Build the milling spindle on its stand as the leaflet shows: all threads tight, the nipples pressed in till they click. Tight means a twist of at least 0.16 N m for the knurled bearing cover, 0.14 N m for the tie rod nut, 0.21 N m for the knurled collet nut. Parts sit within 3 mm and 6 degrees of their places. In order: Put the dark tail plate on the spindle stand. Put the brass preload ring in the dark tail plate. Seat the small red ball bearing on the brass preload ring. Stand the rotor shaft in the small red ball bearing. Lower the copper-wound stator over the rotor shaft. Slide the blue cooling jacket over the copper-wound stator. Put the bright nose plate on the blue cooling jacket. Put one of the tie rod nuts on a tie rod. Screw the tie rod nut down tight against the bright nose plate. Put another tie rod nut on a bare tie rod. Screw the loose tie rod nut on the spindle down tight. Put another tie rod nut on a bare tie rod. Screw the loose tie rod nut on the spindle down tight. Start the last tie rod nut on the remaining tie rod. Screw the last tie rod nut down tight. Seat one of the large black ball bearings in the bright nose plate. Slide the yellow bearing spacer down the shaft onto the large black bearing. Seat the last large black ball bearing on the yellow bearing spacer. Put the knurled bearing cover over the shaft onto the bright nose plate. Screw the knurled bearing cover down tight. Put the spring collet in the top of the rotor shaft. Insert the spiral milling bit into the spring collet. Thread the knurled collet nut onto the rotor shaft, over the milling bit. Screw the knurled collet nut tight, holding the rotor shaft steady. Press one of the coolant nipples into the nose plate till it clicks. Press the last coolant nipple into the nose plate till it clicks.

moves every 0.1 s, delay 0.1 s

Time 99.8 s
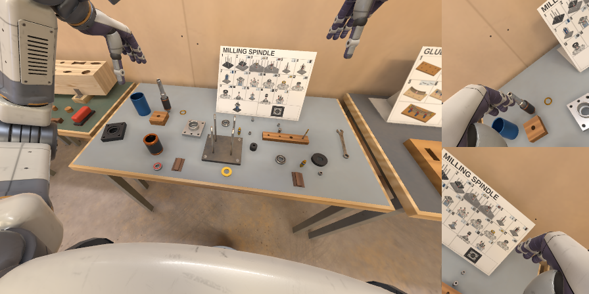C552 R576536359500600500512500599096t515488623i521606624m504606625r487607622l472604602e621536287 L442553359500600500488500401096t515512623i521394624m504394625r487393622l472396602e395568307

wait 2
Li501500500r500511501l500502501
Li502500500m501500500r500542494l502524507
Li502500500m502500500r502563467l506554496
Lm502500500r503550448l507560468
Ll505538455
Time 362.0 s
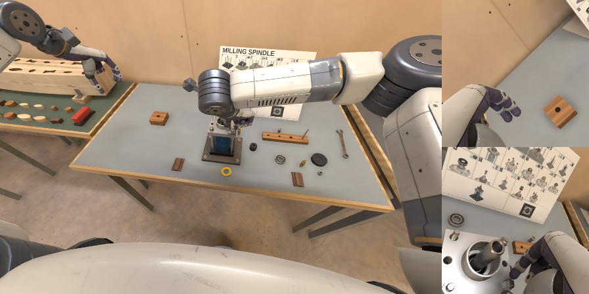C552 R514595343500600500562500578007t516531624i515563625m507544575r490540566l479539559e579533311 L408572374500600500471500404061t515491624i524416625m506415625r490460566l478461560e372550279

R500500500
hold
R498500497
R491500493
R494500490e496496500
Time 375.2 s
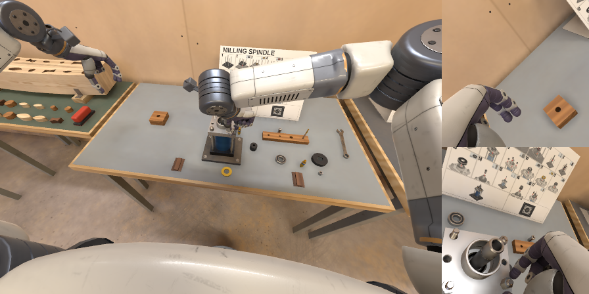C552 R515595342500600500562500578008t515530624i516563625m507544575r490540566l479539559e579529309 L408572374500600500471500404061t515491624i524416625m506415625r490460566l478461560e372550279

R490500492
R498500491
R509500492i500494499
R513500506i501491499
R509500521
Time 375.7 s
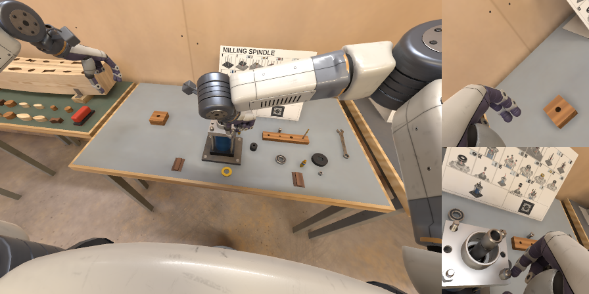C552 R515595339500600500562500578009t515530624i515565626m507543575r490540566l479539559e579529309 L408572374500600500471500404061t515491624i524416625m506415625r490460566l478461560e372550279

R496501523i500499500
R486500514i500501500
R487500501t505505500i500502500
R493500490t505506499e495495500
R494500481t501502500
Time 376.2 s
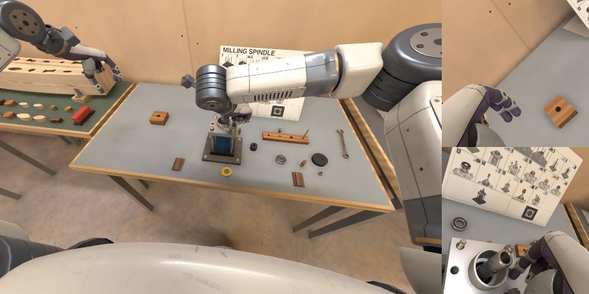C552 R513595345500600500562500578008t515530625i516563625m507544575r490540566l479539559e577530310 L408573374500600500471500404061t515491624i524416625m506415625r490460566l478461560e372550279

R492499479
R493500483t499499500
R497501487i499491498
R500501490i500484498
Ri500480497
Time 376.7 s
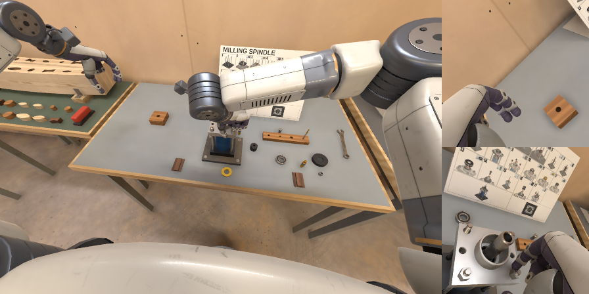C552 R510594338500600501562499578015t515530624i516579627m507544575r490540566l479539559e575528309 L408573374500600499471499404061t515491624i524416625m506415625r490460566l478461560e372550278

Ri501476496
R500502493i500473494
R500502492i501470493
R502502490i501469492
R504501488i502467491
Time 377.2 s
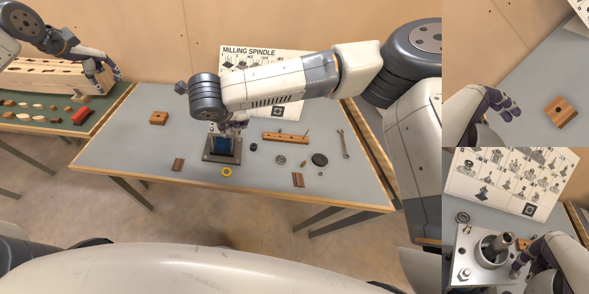C552 R510594339500600501562499579015t515530624i516577627m507544575r490540566l479539559e575528309 L408573374500600499471499404061t515491624i524416625m506415625r490460566l478461560e372550278

R506501485i503465490
R509501483i503464489
R511501484i504461488
R509499490i507465488
R511500505i498508504
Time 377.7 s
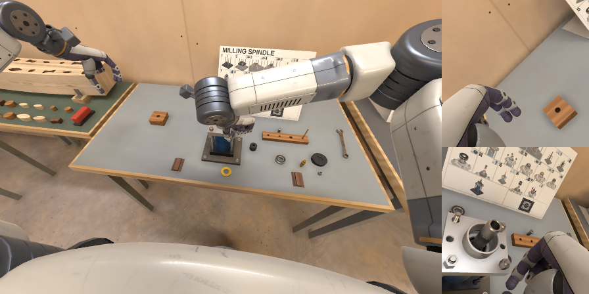C552 R514595336500600500562500579000t515530624i519541617m507543575r490540566l479539559e578529310 L408572374500600500471500404061t515491624i524416625m506415625r490460566l478461560e372550280

R510502515i496521508
R502501518i496521508
R493499515i498512503
R491499508i499505501
hold
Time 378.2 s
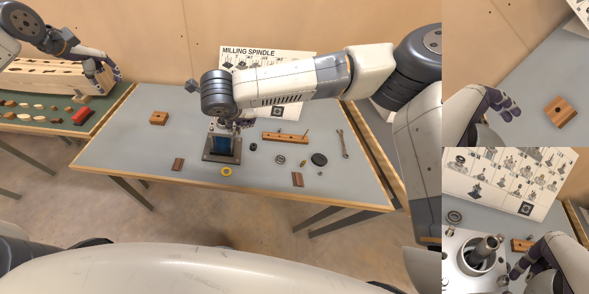C552 R515595342500600500562500578007t515530624i515562625m507544575r490540566l479539559e580529310 L408572374500600500471500404061t515491624i524416625m506415625r490460566l478461560e372550279

hold
hold
R501500500
R500499500t500498500i500502500
R500496500
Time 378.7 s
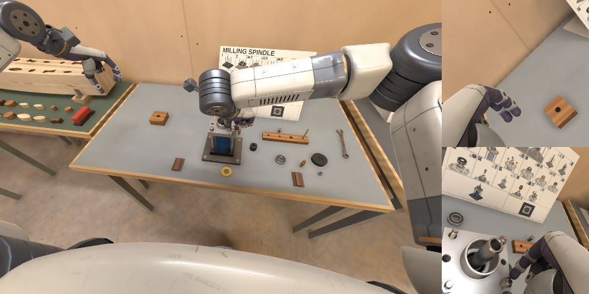C552 R515595342500600500562500578008t515530624i515563625m507544575r490540566l479539559e579530310 L408572374500600500471500404061t515491624i524416625m506415625r490460566l478461560e372550279

R500491500i500502500
R500482500e500487496
R500474500
R500473500
R500478500
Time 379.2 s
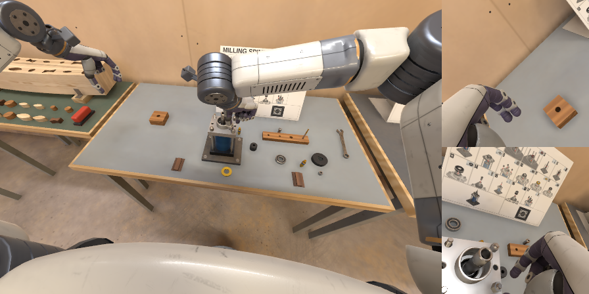C552 R515586342500600500562500578011t515528624i515565625m507544575r490540566l479539559e580525308 L408572374500600500471500404061t515491624i524416625m506415625r490460566l478461560e372550279

R500488500
R500496500
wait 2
R500500500
R501500500i500501500
R504498499500497500500
R509497498500494500500
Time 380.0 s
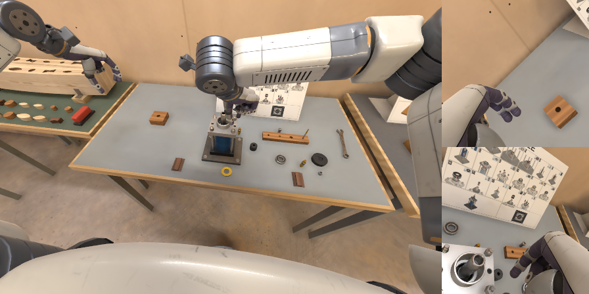C552 R515582342500600500562500578011t515528624i515565625m507544575r490540566l479539559e580522307 L408572374500600500471500404061t515491624i524416625m507415625r490460566l478461560e372550279

R516497497500489500500
R523499495500486500500
R528503493500483500500
R530507493500482500500e545505481
R531510493500481500500e546507477
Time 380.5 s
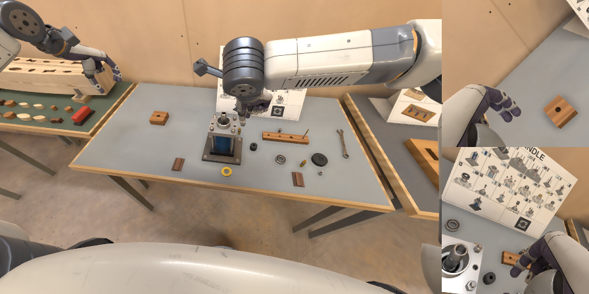C552 R524581340500600500545500589011t515528624i515566625m507544575r490540566l479539559e594523303 L408572374500600500471500404061t515491624i524416625m506415625r490460566l478461560e372550279

R531511493500481500500e544510475
R530512493500481500500
R530512493500482501500
R530513493500482501500
R530513493500482500500
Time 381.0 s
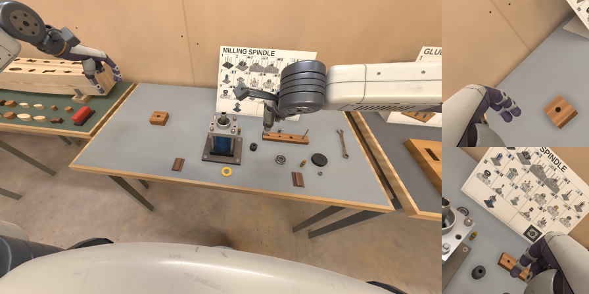C552 R540587336500600500512500599011t515528624i515566625m507544575r490540566l479539559e617529289 L408573374500600500471500404061t515491624i524416625m506415625r490460566l478461560e372550279

R529514493500481500500
R529514493500481500500
R529514494500482500500e526513461
R529514494500482500500
R529514494500481500500
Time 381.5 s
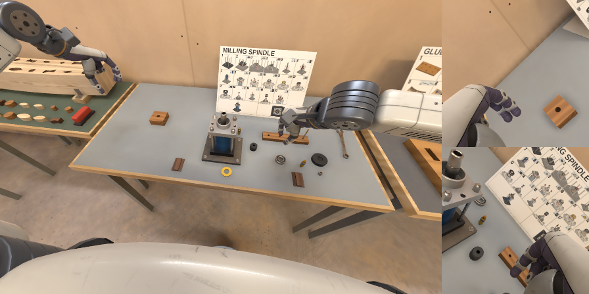C552 R555594333500600500478500598011t515528624i515566625m507544575r490540566l479539559e635538270 L408572374500600500471500404061t515491624i524416625m506415625r490460566l478461560e372550279

R529515493500481500500
R529516493500481500500
R528516493500481500500
R528516494500481500500
R528516494500481500500
